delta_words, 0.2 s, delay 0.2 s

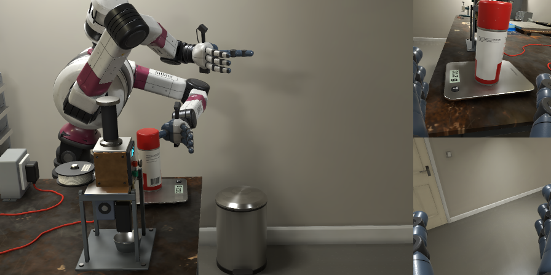R 84 401 1902, 87 0 -50, -50 0 -87, 126, tips 0 -76 145, 23 74 146, 0 74 146, -23 74 147. L -135 650 1857, -19 0 -98, -98 0 19, 126, tips 0 76 145, 23 -74 147, 0 -74 147, -23 -74 147. Camera 761, -1 33 95, 100 2 0

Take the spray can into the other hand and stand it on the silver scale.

done
